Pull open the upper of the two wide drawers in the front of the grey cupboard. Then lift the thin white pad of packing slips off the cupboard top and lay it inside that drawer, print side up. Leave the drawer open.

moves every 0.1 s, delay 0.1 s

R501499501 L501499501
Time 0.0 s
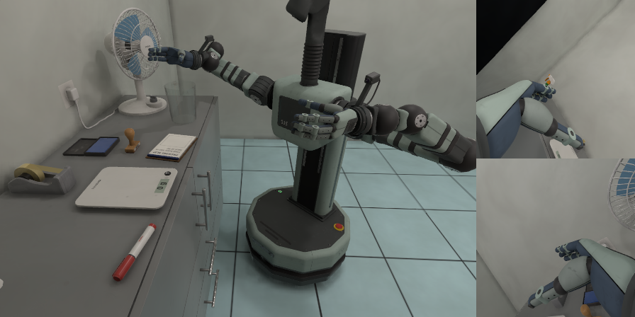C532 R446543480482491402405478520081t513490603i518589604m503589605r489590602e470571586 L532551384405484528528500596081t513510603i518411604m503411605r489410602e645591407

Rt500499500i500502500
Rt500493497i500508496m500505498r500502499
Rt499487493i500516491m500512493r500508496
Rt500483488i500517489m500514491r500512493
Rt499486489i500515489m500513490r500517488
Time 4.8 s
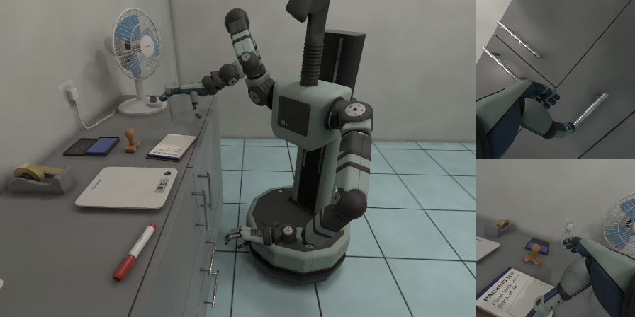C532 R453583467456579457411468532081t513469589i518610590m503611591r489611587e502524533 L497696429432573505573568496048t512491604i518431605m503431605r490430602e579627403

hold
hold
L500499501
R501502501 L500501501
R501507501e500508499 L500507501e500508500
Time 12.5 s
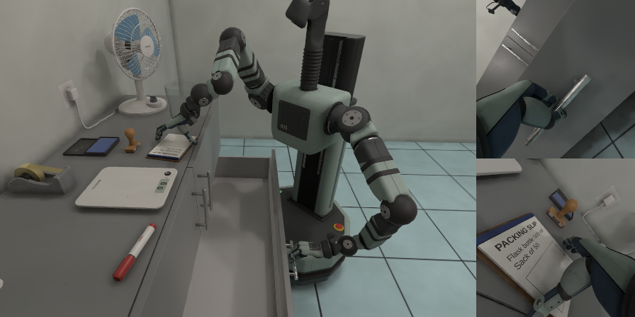C532 R448612464498600500403498525081t513472592i518606593m503607594r489608590e498537513 L552713426443582504582558495001t513468604i518454606m504455606r489451602e615632402

Rt500510507i500489508m500490508r500489508 L501496501i499500499m500500499
Ri500495503m500495503r500495503 Lt500499499i500500499m500500499r500499500
Rt500504503m500495503r500496503 L503495500t500499499i500500499m500499499r500499500
R501500501t500498499i500497501m500497500r500495503 L509488499t500503499i500496499m499496498r500495500
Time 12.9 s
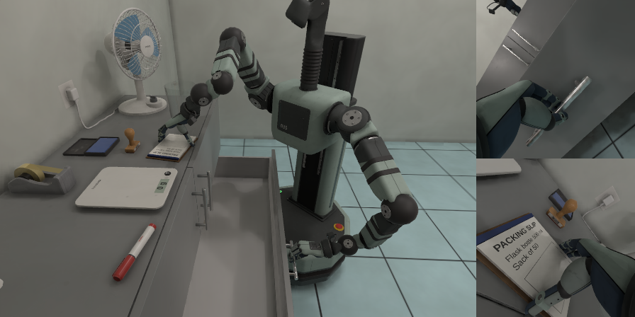C532 R448611464498600500403498525081t513480598i517599598m503600600r489599597e498537513 L552713426443582504582557495007t512471604i517451606m503452607r489449602e615631402

R502500501500499499500t499497497i500494503m500497501r500494504 L515480498500499500500t500508500i500492499m499491498r500492500
R503500501500498499500r500499500 L519476495504497498500t501512500i501488499m500489497r500491500
R503500500500497500500t500503501i500493504m500495503r500498501 L517476491509496497500t500512501i501488500m501487500r501490500
R503501500500496500500t500504502i500493503m500495502r500498501 L513480488513494496500t500512501i501490501m501489501r500489500
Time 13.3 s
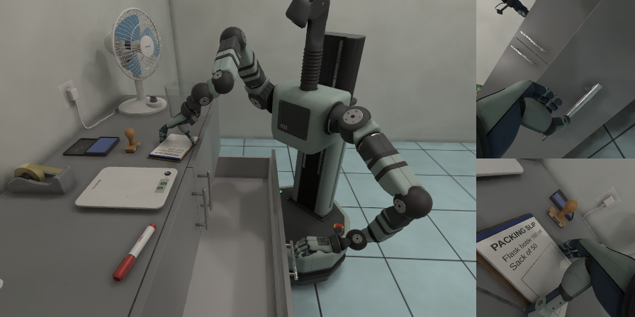C532 R449611463498600501402498522081t513479597i517595601m503596602r489595599e498537513 L560702423445583509584555505033t512483604i517438605m503438604r489437602e623621400

R503501500500496500500t500506503i500492503m500494502r500499500 L509484486515493496500t500507501i500494501r500492500
R503501499500495499500t499507503i500490504m500493503r500498501 L506484487516493496500t500503500r500496500
R503501499500494499500t498507503i500489504 L504483488516493497500r501500500
R503502500500493500500t498508503i500488505m501492503 L502482489516493497500r500501500
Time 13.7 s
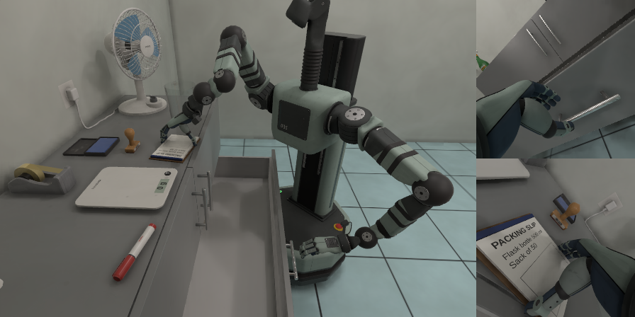C532 R450611463498600501401498515081t514481599i517595601m502595603r489594600e498536515 L563696418448583521585547524042t512488604i517434606m503433605r490432602e632610400

R503502499500493500500t497505502i501490504m501494502 L501481491516493497500
R504502499499492499500t497503500i501492503 L499480493516493497500
R504503499500491499500t496501500i501493503m501496501 L497481494517494497500
R503503499500490499500t496500499i501494502m501497501 L495480495517494497500
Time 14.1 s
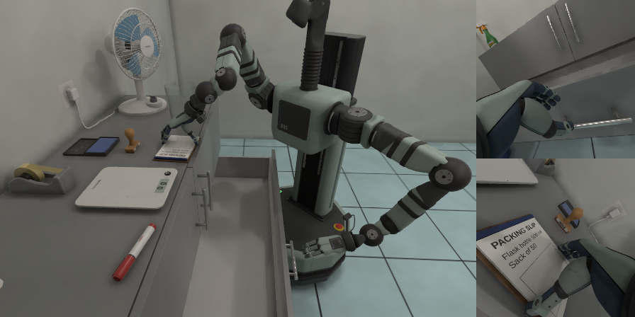C532 R452611462497600500400497503081t514481598i517595602m503595603r489594600e497535518 L562687415449577538583533545042t512488604i517434606m503433605r489433602e644603407

R503502499500489499500t497499499 L493480496517495497500e522497518
R503502499500489499500i501495502 L491481498517495497500e513498512
R503503499500489499500m501498501 L490482499517495496500e508498507
R504502498500488499500t498500500 L488481499517495496500e505499505
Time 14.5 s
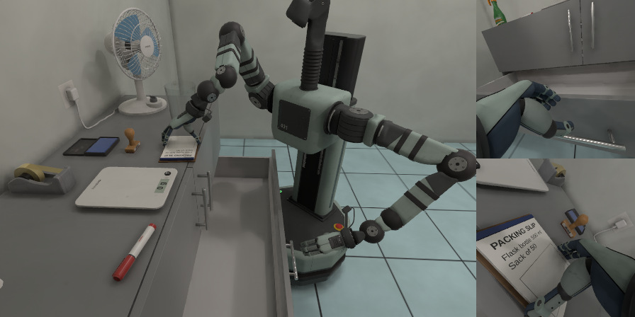C532 R453611461497600500401497488081t513479597i517594602m503594603r489593600e496534522 L558679414449568553580515558042t512488604i517434606m503433605r489433602e651602413

R503502498500487499500 L487482500517495496500
R503502498500487499500t499500500 L484482501516495496500
R503502499500487499500 L482483501516495495500
R503502499500487499500 L481482501516495495500
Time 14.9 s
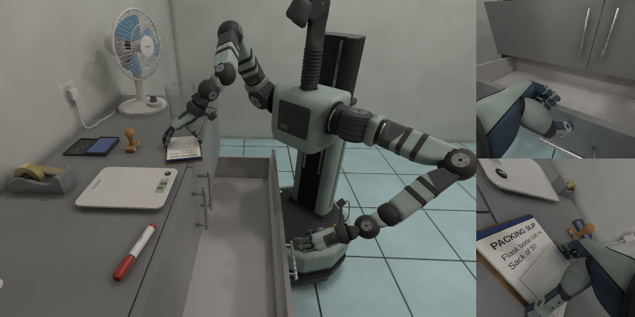C532 R454611460497600499404497472081t513478597i517594602m503594604r489593601e495533527 L552672415449558564576496565042t512488604i517434606m503433605r489433602e651602412

R502502499500486499500 L480482501516495494500
R502502498500486499500 L478482502516495494500
R502502498500487499500i501497501 L476481503516494494500
R502502499501487499500 L475481502516493493500
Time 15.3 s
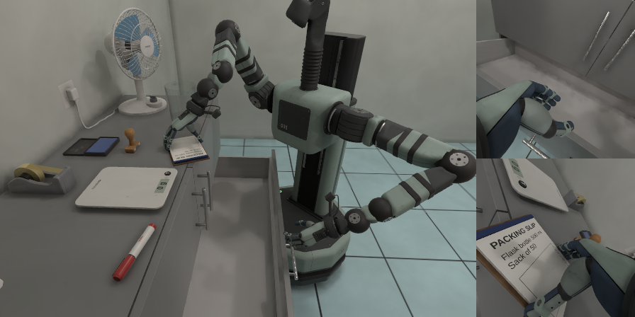C532 R455611459497600499411497454081t514478597i517594602m503594604r489593601e492533532 L542664416448546572570473567042t512488604i517434606m503433605r489433602e646601408

R502502499501486499500 L474480502515493493500
R502502498500486499500i501496502 L473479503515493493500
R502502498500487499500t498502501 L472478503515493493500
R502502499501488499500 L471477504514492493500
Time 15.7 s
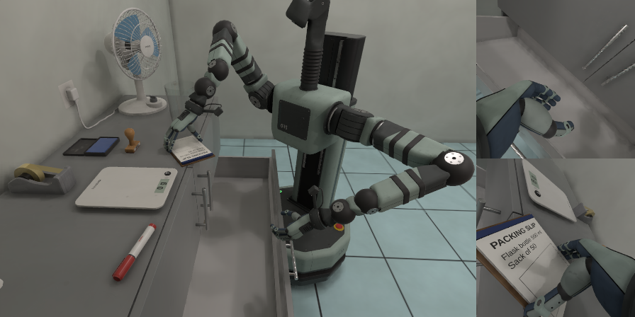C532 R456611457498600498423497436081t514479597i518594602m503594604r489593601e489534536 L529653417444533576556448564042t512488604i517434606m503433605r489433602e636597401

R502502499501488499500 L471476504514491493500
R502502499500488499500 L470474505514491493500
R501503499500489499500t498500500 L470474506514491493500
R501502500501490499500 L472474507515491493500
